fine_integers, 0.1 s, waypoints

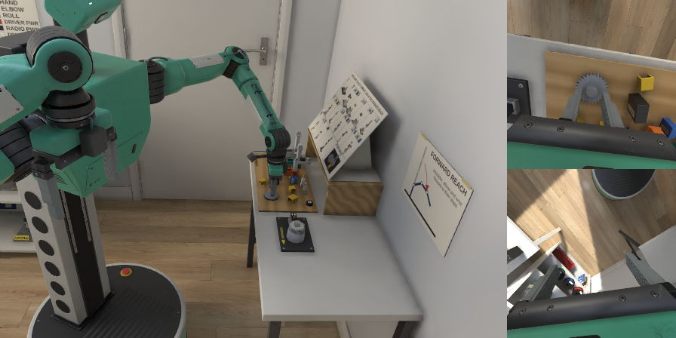R 399 -359 524, 1 -1 -100, 0 100 -1, 110. L 458 448 46, 0 0 -100, -41 91 0, 32. Base. Camera 822 -742 903, -30 79 -53, 92 39 6
39916,-35922,52446,-16,31304,-97,11000,45830,44841,4627,-6628,30701,9,3179,0,0,0

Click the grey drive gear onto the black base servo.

39908,-35895,52454,6,31425,-11,11000,45724,44866,3647,-6633,30665,-5,2890,37,-73,-6
